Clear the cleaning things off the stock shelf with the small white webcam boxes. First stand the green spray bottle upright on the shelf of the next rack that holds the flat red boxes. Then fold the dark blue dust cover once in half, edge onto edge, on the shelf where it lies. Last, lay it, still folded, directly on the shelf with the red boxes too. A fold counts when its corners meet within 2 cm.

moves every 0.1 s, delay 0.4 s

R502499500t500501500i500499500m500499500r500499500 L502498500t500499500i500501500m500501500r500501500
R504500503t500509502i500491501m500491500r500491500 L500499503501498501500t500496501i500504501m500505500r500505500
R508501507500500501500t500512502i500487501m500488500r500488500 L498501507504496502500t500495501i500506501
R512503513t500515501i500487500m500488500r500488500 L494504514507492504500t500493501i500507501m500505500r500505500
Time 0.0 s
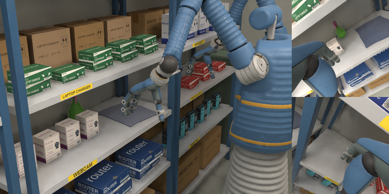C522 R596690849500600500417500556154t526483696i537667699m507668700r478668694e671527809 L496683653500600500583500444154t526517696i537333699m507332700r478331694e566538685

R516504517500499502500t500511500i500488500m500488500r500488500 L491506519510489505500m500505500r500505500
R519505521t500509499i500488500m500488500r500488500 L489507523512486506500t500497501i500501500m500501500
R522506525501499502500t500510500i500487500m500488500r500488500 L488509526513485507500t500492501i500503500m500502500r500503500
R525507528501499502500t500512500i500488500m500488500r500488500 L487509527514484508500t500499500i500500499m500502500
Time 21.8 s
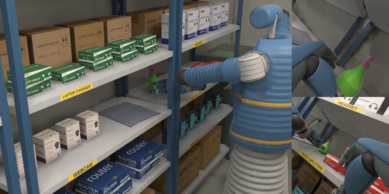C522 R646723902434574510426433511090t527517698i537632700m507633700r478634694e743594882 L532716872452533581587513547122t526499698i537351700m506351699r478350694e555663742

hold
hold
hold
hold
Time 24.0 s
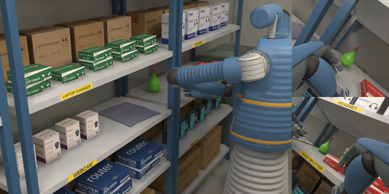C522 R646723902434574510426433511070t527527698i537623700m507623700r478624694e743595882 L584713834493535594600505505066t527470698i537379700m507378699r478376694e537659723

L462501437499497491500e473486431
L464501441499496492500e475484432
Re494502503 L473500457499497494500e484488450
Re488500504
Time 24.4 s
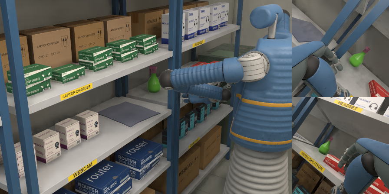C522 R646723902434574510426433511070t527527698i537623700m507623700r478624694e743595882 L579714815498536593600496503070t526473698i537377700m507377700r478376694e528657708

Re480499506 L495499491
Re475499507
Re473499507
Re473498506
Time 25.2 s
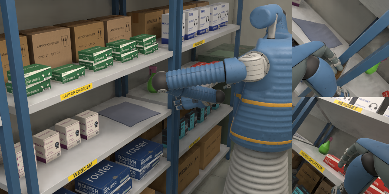C522 R646724902434574510427433511070t527527698i537623700m507623700r478624694e735593884 L566715794499537593599486507070t526473698i537377700m507377700r478376694e518652683

R485503477 L459497454497494490500
R481505470 L450495449496493488500
R476507463501500501500 L446494452495492486500
R473509459 L443492457494491485500e502456417
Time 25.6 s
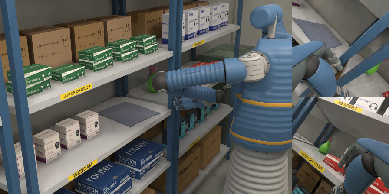C522 R646723901434574510427433511070t527527698i537623700m507623700r478624694e727592885 L565715793498537593599485508070t526473698i537377700m507377700r478376694e518652682

R471510456500500502500 L442490460493490485500
R470510455 L441489461493490485500
R469509454e510532506 L441489461492491488500
R469509453 L441489460492493490500
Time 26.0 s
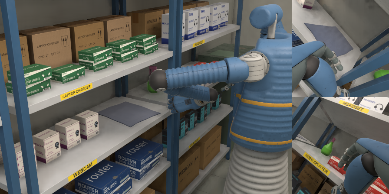C522 R638726891434574511427433511070t527527698i537623700m507623700r478624694e727597887 L547715777497542591594471517070t526473698i537377700m507377700r478376694e515637650

R469508453500499501500 L444489458490497496500
R470507454 L447489456489501502500e524479449
R471506455 L459491459488505508500e521487459
R471505455499499501500 L470493465489508513500e518496467
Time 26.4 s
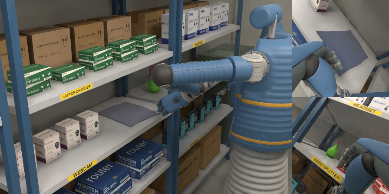C522 R628730879433573512428432512070t527527698i537623700m507623700r478624694e729604889 L530713766495549587586458528070t527473698i537377700m507377700r478376694e518627631

R470505454499500502500 L482495472490511517500
R470504453 L488497476490512519500
R469503452 L492497478491513519500
R469502451 L494497479492513519500
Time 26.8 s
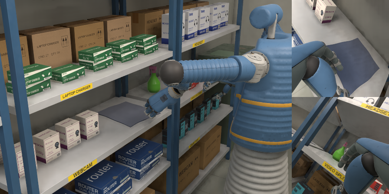C522 R618733864432573512428431512070t527527698i537623700m507623700r478624694e730616891 L512710752497559581586460533070t527473698i537377700m507377700r478376694e527619611

R468502450500500501500 L495497479492513518500
R469501450 L495497479492514518500
R469499450500501500500 L495496480492514518500
R469497451 L495497480492514518500
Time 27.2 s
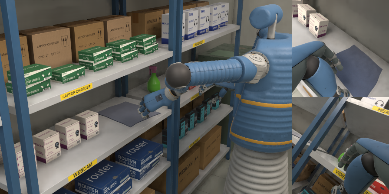C522 R607735850432572513429431513070t527527698i537623700m507623700r478624694e716626893 L506710743495567574596482523070t527473698i537377700m507377700r478376694e532619601

R469494452499500500500e444523488 L495497479492513518500
R469491452499500500500e446522485 L495497479492513518500
R470488453499501499500e447519483 L496497479492513517500
R470486453499501498500e454521482 L496497480492514517500
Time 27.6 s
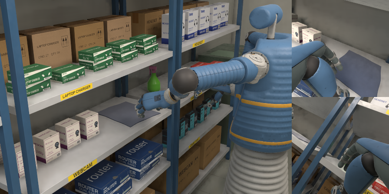C522 R596736834432572514430430514070t527527698i537623700m507623700r478624694e696636893 L504709736492572569600504507070t527473698i537377700m507377700r478376694e539623591

R470483454499501498500e457518482 L496497480493514518500
R470480456499501498500e456513480 L496497480493514518500
R471476457499501498500e453506478 L496497479493513518500
R471473458499501498500e452501476 L496496479492513518500
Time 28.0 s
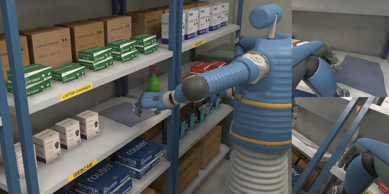C522 R585734818433573515429431516070t527527698i537623700m507623700r478624694e677644889 L501709729487577563596525489070t527473698i537377700m507377700r478376694e548628581

R472471458499501497500e453498475 L496497479492513518500
R472471459499501497500e455496475 L496497479492514518500
R472470460499501497500e456495472 L497497480492514517500
R473470461499501497500e458494471 L496497479493514517500
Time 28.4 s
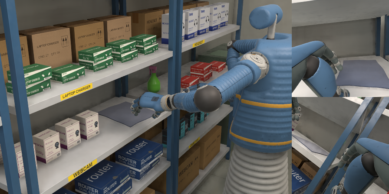C522 R574728803436576516427435518070t527527698i537623700m507623700r478624694e661649882 L499709723481579559586542470070t527473698i537377700m507377700r478376694e560635571

R475472464499501498500 L497497481493513517500
R479475468499501498500 L497497482493511516500
R484479474 L498497485494509513500
R488484481500500500500 L499497488496507510500
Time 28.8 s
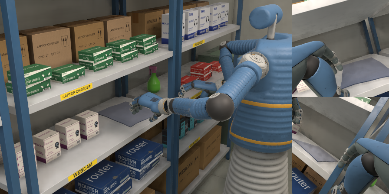C522 R564720790441579516424439521070t527527698i537623700m507623700r478624694e646649874 L496709716474580555569555452070t527473698i537377700m507377700r478376694e571640565

R493489488500500500500 L500498493497505506500
L501498497
R500496498 L501498499
hold
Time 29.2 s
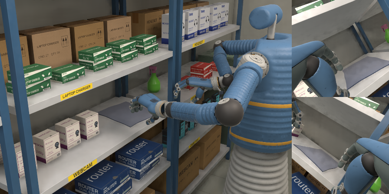C522 R556712779445582516422442523070t527527698i537623700m507623700r478624694e634646865 L494709709467578552550562439070t527473698i537377700m507377700r478376694e579644561

hold
hold
hold
hold
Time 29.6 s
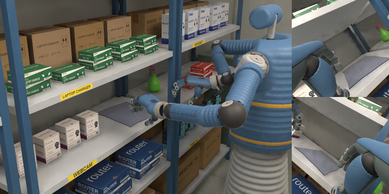C522 R554709776445582517421443523070t527527698i537623700m507623700r478624694e630645862 L494709708465578552543563435070t527473698i537377700m507377700r478376694e581646560

R502500501 L502497501
R503500502 L503496502
hold
hold
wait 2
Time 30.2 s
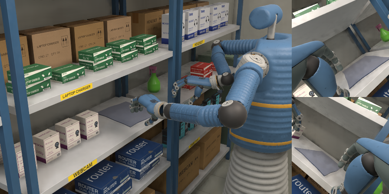C522 R554709775445582516422442523070t527527698i537623700m507623700r478624694e630645862 L494709707465578552544563435070t527473698i537377700m507377700r478376694e581646560

Rt500505500i500493500m500493500r500493500 L506503506502500501500t500506500i500493500m500493500r500493500
Ri500490500m500490500r500489500 L510509512503499502500t500510500i500490500m500490500r500490500e499524505
Rt500505500i500495500m500495500r500495500 L515515518504499503500e499532507
Rt500505500i500496500m500496500r500496500 L517517521505499504500e501538509
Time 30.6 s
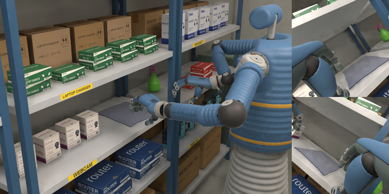C522 R554710776445582516422442523070t527527698i537623700m507623700r478624694e631645862 L494708708465578552544563435070t527473698i537377700m507377700r478376694e581645560

L519518522506499504500
Rt499500500i501500500m499500500 L519519523506499504500
Rt500507498i500496499m500498499 L518522526506499504500
Rt500501500i500499500m500499500 L517525530507499505500e519572522
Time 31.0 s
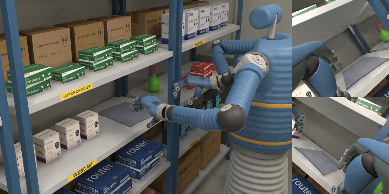C522 R554709776445582516421442523057t527532698i537615700m507615700r478616694e631645862 L496712712463576554543565438089t526482698i537368700m507368700r478367694e581650561

Rt500506499i500497500m500498500 L513527533507499504500e519574527
Rt500510498i500495499m500497499 L502528536506500504500e510570533
Rt500499500i500501500m500501500 L488527537505500503500
L474526536
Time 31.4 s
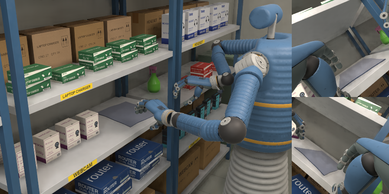C522 R555709776445582516422442523049t527537697i537612699m507613699r478614694e631645862 L501719719458570557541571443090t526483698i537368700m507367699r478367694e583665564

Ri500504501m500502501 L468524532
L471522524
L479521516
L487518510t499497500
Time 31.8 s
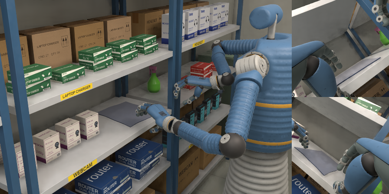C522 R555709776445582516422442523044t527541697i537610699m507612699r478614694e631645862 L500729731454565561538576448090t526483698i537368700m507367699r478366694e587687574

L497517504
L508511496500498500500
R501499500 L519506488500496500500
R498500497 L527501483500494500500
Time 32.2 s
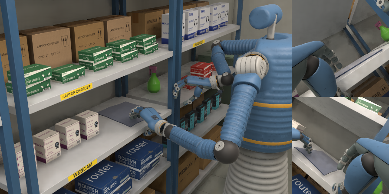C522 R554710776445582516421442523050t527537698i537613700m507613700r478614694e630645862 L490737739455564562538577448091t527484698i537368700m507367699r478366694e585700586

R495501493e496505495 L532501480500493500500e518488480
R491503489 L534500479500493500500e522489481
R488504487500500501500 L534500479500493500500
R486505485 L531500482500495500500
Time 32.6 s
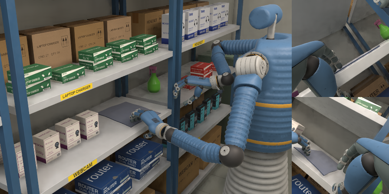C522 R554710776445582516422442523050t527537698i537613700m507613700r478614694e630645862 L493741737453564561539577449090t526483698i537367700m507367700r478366694e591707589

R485505484 L526499486500496500500
R486504485500501501500 L517493491
R487503487 L509486495
R491502489 L503481499
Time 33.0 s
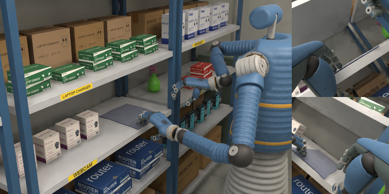C522 R550711772445582516422442523050t527537698i537613700m507613700r478614694e627648858 L504741729448564557543577453090t526483698i537367700m507367700r478366694e601702580

R493502492500500501500e495507492 L501481500499500499500
R497501495 L502486501
hold
hold
